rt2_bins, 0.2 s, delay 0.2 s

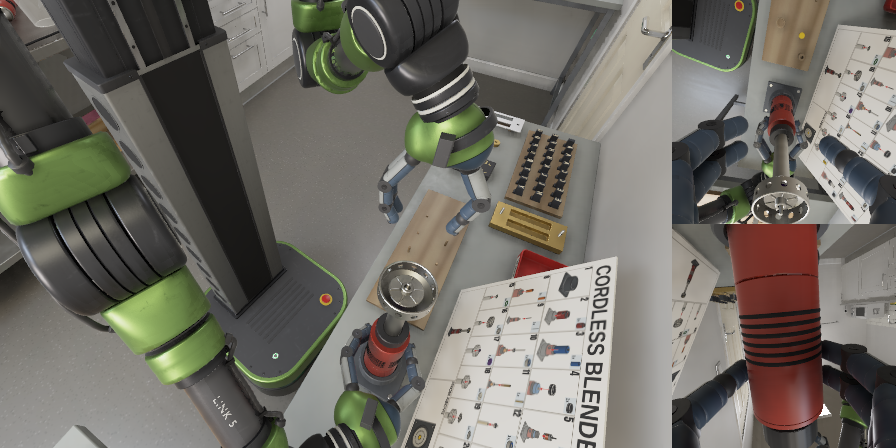R 478 -81 899, -31 94 -13, -95 -32 0, 53, tips 0 -35 145, 12 36 147, -12 35 147. L 439 20 1097, 7 -14 -99, 95 30 3, 59, tips 0 39 146, 12 -38 147, -12 -38 147. Base. Camera 521 -265 1434, -38 47 -79, 78 63 0

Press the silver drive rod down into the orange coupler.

0 128 128 128 128 128 128 178 128 128 128 128 128 128 128 128 128 133 111 135 136 132 113 133 128 128 128 128 128 128 128 128 128 128 128 128
